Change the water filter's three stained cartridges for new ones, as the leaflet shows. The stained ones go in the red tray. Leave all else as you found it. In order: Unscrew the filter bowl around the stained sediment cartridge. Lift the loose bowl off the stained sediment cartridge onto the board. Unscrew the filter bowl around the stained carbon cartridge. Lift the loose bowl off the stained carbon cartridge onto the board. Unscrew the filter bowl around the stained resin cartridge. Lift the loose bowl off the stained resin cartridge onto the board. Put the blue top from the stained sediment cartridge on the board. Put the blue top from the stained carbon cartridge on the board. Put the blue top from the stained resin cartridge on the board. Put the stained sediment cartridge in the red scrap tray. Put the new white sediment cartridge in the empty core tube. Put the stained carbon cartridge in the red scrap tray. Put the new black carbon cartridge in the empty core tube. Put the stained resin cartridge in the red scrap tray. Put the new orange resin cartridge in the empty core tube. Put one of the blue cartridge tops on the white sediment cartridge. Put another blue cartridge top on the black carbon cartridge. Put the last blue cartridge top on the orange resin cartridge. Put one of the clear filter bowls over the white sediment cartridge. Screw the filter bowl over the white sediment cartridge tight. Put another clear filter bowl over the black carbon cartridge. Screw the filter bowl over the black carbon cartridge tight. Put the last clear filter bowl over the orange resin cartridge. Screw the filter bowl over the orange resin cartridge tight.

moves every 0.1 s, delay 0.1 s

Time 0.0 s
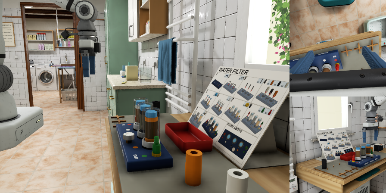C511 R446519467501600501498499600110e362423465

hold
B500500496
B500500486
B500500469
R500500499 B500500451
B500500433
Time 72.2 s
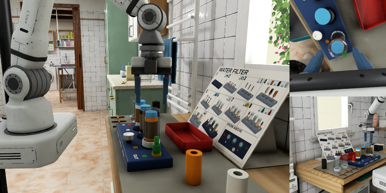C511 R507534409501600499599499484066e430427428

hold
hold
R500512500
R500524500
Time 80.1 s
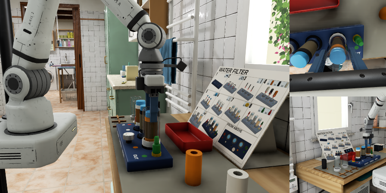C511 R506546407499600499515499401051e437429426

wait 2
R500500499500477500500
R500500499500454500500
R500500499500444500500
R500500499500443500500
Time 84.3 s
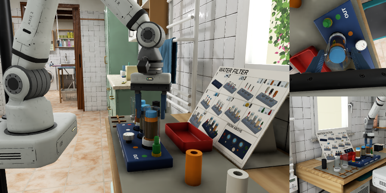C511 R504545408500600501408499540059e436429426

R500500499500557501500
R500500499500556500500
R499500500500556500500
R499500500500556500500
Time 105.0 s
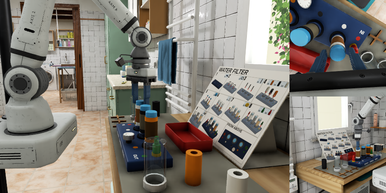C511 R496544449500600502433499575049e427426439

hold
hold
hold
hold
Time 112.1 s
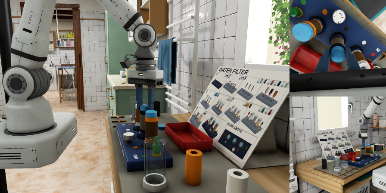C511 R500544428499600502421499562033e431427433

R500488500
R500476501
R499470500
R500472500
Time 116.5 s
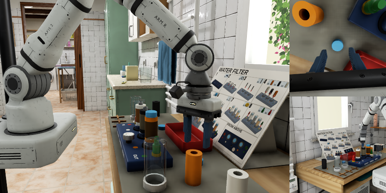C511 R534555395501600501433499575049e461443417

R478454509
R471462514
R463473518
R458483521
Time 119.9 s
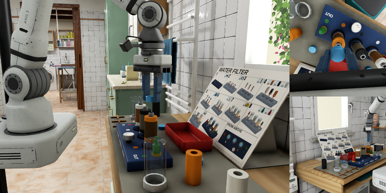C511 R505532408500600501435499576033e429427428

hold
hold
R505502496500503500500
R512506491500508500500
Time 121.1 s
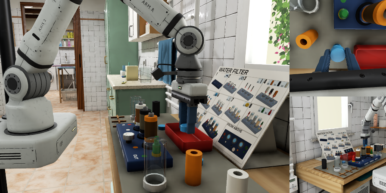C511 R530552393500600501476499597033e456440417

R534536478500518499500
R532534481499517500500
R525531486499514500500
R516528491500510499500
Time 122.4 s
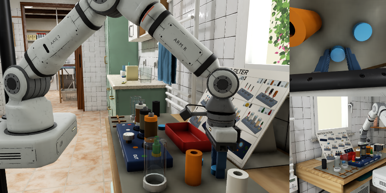C511 R547575382501600501508499600044e477463407

hold
hold
R499497500500498500500
R499485501500496500500
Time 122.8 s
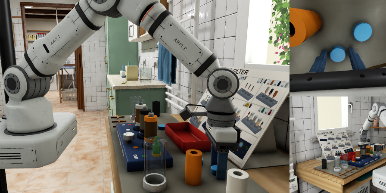C511 R547575383501600501507499600049e477462408

R497470505500493500504
R492461512500489500500
R485462522500487500500
R478466530500487500500
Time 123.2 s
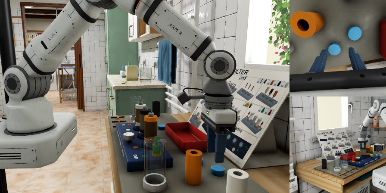C511 R545562386501600501495499600053e473456410

R472472537500487500500
R469478540500487501500
R468482541500486501500
R468483541501486501500
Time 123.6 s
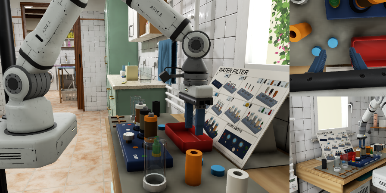C511 R531551404501600501473500596053e457440422

R468482541501487500500
R468481541500487500500
R468481542500487501500
R468483543501487501500
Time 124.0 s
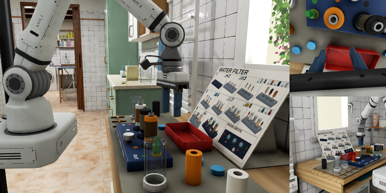C511 R517543421501600501455500589053e443431430

R468484543501487501500
R468483543500486500500
R469486542500486500500
R470493540501487501500
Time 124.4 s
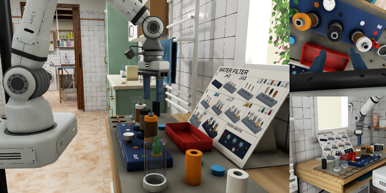C511 R505537437501600501440500580053e431427435

R476502532501489501500
R485511521501491500500
R493512511500494500500
R498507504
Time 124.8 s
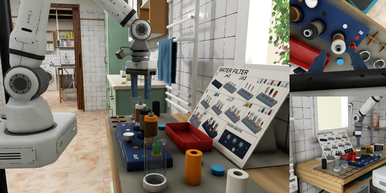C511 R496539449501600501428500569053e424425438

hold
hold
hold
R500512500
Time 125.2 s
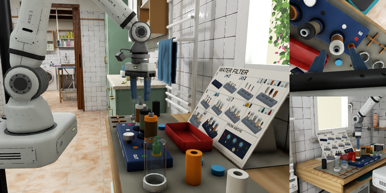C511 R496539449500600501428500569053e424425438

R500525499
R501530499
R500527500
R498516501
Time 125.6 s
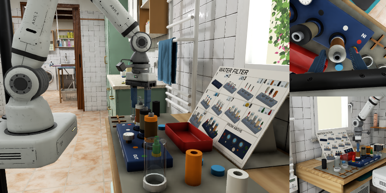C511 R496549448500600501428499569053e430427439

R499506501
hold
hold
R502499498
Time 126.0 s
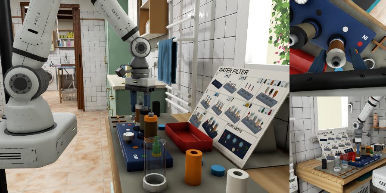C511 R495552449500600501428500569053e433428440

R503499497500500500474
hold
R501500500
hold
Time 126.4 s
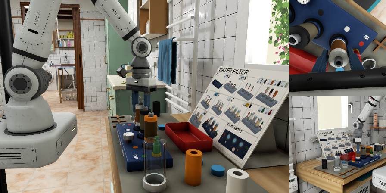C511 R496552448500600501428499569037e433428440

hold
hold
R500498500
R500489499
R501479498
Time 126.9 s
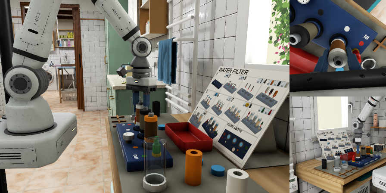C511 R496551448500600501428499569037e433428440

R501473498
R501472499500500500500
R500470499
R499470500
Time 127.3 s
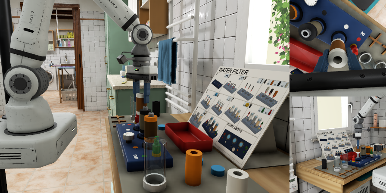C511 R497538448500600501428499569037e424425438

R499472500
R500476500
R500486500
hold
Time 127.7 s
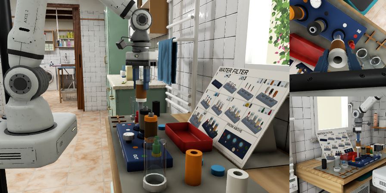C511 R496529447500600501428499569037e418424437

R500500500
hold
hold
R505495500
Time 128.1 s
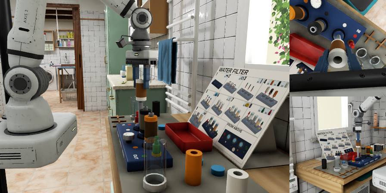C511 R496529447500600501428499569037e418424437

R512491501
R524495501
R535504501
R541513501
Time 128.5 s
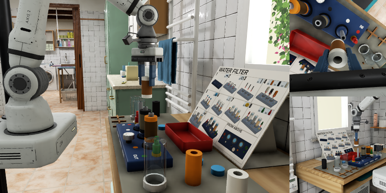C511 R504527448500600501428499569037e422425438

R542518502
R542522502500501499500
R541525502
R537529503
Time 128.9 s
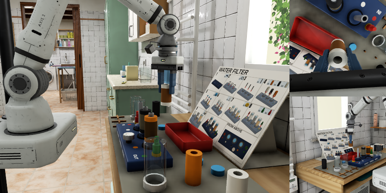C511 R521535449499600501428499570037e441430440

R530532505
R519531505
R510525503
R503513501
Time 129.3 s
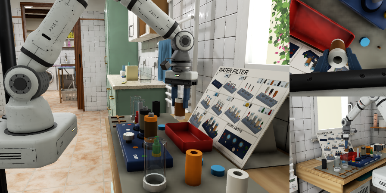C511 R533548450500600501428499570037e456439441

R500504500
hold
hold
R500509500
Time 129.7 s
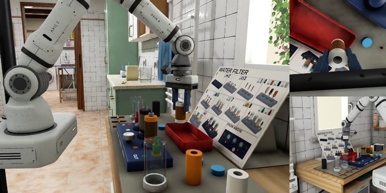C511 R533550450500600501428499570037e458440442

R501518500
R501523500
R500523500
R499519499
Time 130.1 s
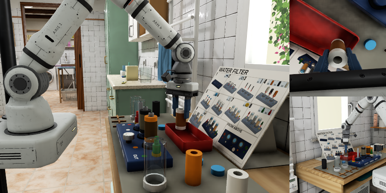C511 R533559450500600501428499570037e463443442

R499515499
hold
R500502500
hold
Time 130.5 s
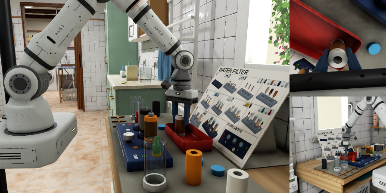C511 R533563450500600501428499570037e465445442

hold
R500500500500500500514
R500500500500500500512
hold
hold
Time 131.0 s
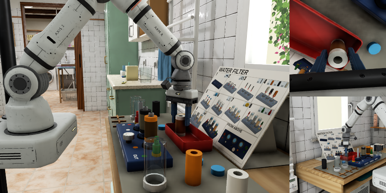C511 R533563450500600501428499570049e465445442

R499498500
R499489500
R499478500
R500472498
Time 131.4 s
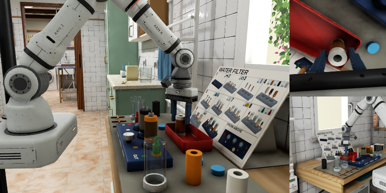C511 R533559450500600501428499570049e462443442

R500471492500501500504
R503475477500502500500
R505480462500504500500
R506487452500507500500
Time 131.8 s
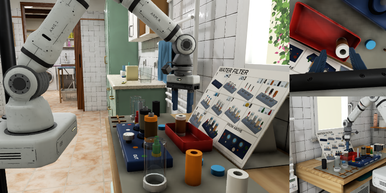C511 R534548441501600501431499572053e458439438

R505494449500509501500
R507498449500510501500
R509499450500510500500
R508499449499510499500
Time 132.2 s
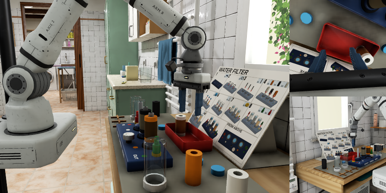C511 R537546420500600502441498581053e460441428

R505499447499510500500
R504498446500510500500
R504498445500510500500
R505500446499510500500
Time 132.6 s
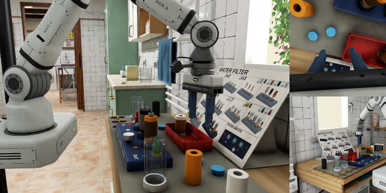C511 R540546397500600502454498589053e462444418

R506501447499509500500
R507501449499509500500
R507500449500510500500
R507500448500510500500
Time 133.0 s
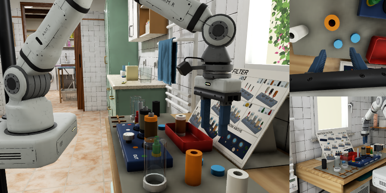C511 R542546378500600501465499594053e465449410

R506501447499510500500
R506505449499510500500
R505510454500510500500
R504516466500508500500
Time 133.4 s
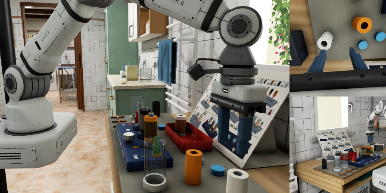C511 R545547356500600501480499598053e469458399

R502518480499505499500
R501512492499503499500
hold
hold
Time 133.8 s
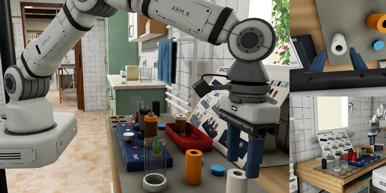C511 R546553348501600501487499599053e472465393

hold
hold
hold
R498510502
R496521504
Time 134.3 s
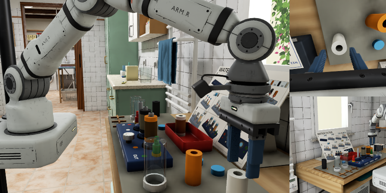C511 R546553348501600501487499599053e472465393

R496527503
R498525502
R499515501
R500505500
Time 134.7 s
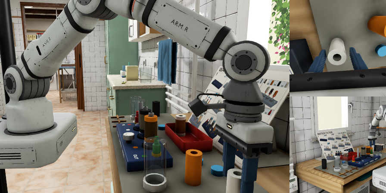C511 R545563349501600501487499599053e473467392

R499500500
R499500500500500500473
hold
hold
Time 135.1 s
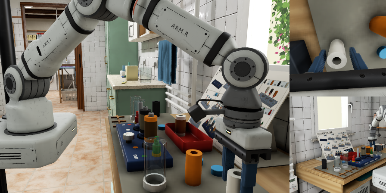C511 R545564349501600501487499599051e474467392

hold
hold
hold
R500498500
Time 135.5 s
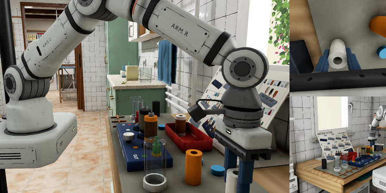C511 R545564349501600501487499599035e474467392

R499489500
R499478499
R500473498
R501476498
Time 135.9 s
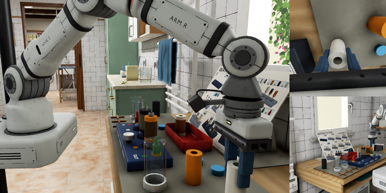C511 R544557349501600501487499599035e472464393

R501485498
hold
hold
hold
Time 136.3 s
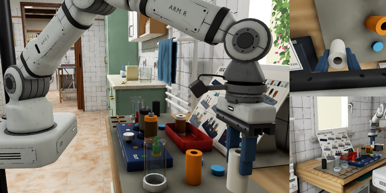C511 R545553348501600501487499599035e471463393

R497488505500498499500
R494476512500496498500
R488471525501493498500
R483475536501492497500
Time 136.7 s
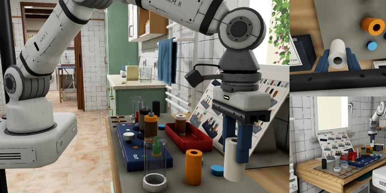C511 R543547352503600501483499599035e469459395

R479479542501491497500
R477482545501491496500
R477485546502491497500
R477485548502491497500
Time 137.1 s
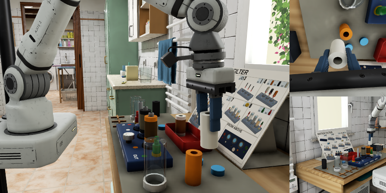C511 R534539370508600503470500595035e457444406

R475486547502491497500
R473487546502490497500
R473486546502490497500
R475484546503491497500
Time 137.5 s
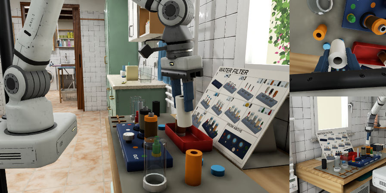C511 R523533390512599507457499590035e444433417

R476484547503491497500
R476485546503491497500
R475486546503491497500
R474486546503491497500
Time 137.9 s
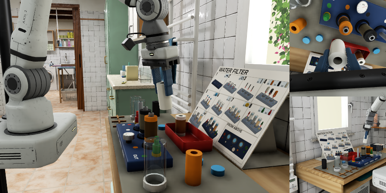C511 R512527409516598512445499584035e428426427

R474486546503491497500
R475487547503491497500
R476490548503490498500
R477495547503491498500
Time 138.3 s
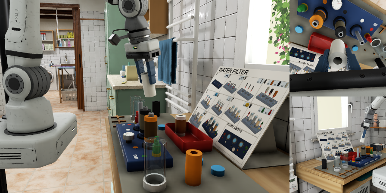C511 R499521431519597518433499574035e408423434

R481505539503493498500
R485515529503494499500
R492521517
R498521507
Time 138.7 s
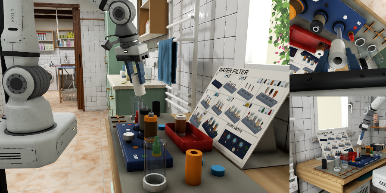C511 R493525444519596523427498568035e403423435

R500513502
R500505500
hold
hold
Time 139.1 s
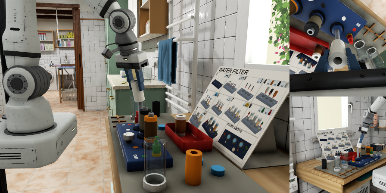C511 R493530445519596523427498568035e406423435

R501503501
R502506502
R504506503
R504503504499500500500
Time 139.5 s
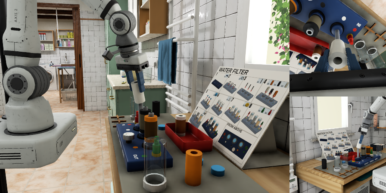C511 R493531445519596523427498568035e408423435

R504501505494500505500
R504501505488500510500
R504503504486500513500
R503503502486500512500
